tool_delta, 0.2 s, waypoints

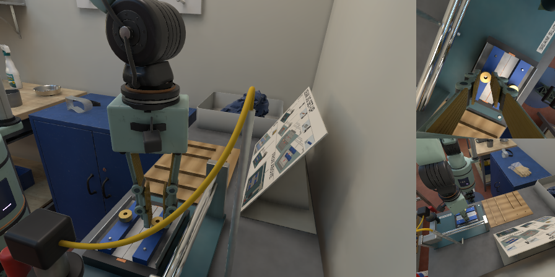R -84 357 373, 0 100 0, -100 0 -5, 25. Camera 439, 2 44 90, 100 -5 0

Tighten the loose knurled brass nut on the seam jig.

R499499501500500541475
